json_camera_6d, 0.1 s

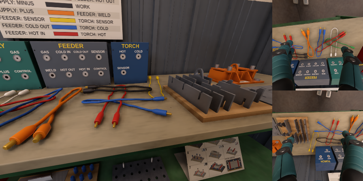R 118 -252 152, -5 88 46, -98 6 -21, 126, tips 0 -75 146, 12 74 147, -12 74 147. L -360 -142 81, -1 85 52, -100 1 -2, 126, tips 0 75 145, 12 -74 147, -12 -74 147. Base. Head 0 23. Camera 211, 0 -92 -39
{"right": {"position": [0.118, -0.252, 0.152], "rotation": [0.208, 0.463, -0.862, -0.977, 0.056, -0.206], "gripper": 0.126, "thumb": [0.000, -0.075, 0.146], "index": [0.012, 0.074, 0.147], "middle": [-0.012, 0.074, 0.147]}, "left": {"position": [-0.360, -0.142, 0.081], "rotation": [0.023, 0.523, -0.852, -1.000, 0.007, -0.023], "gripper": 0.126, "thumb": [0.000, 0.075, 0.145], "index": [0.012, -0.074, 0.147], "middle": [-0.012, -0.074, 0.147]}, "base": [0.000, 0.000, 0.000], "head": [0.001, 0.398]}

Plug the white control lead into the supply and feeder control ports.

{"right": {"position": [0.159, -0.213, 0.171], "rotation": [0.279, 0.477, -0.834, -0.959, 0.093, -0.268], "gripper": 0.126, "thumb": [0.000, -0.075, 0.146], "index": [0.012, 0.074, 0.147], "middle": [-0.012, 0.074, 0.147]}, "left": {"position": [-0.360, -0.141, 0.081], "rotation": [0.023, 0.521, -0.853, -1.000, 0.006, -0.023], "gripper": 0.126, "thumb": [0.000, 0.075, 0.145], "index": [0.012, -0.074, 0.147], "middle": [-0.012, -0.074, 0.147]}, "base": [0.000, 0.000, 0.000], "head": [0.002, 0.397]}
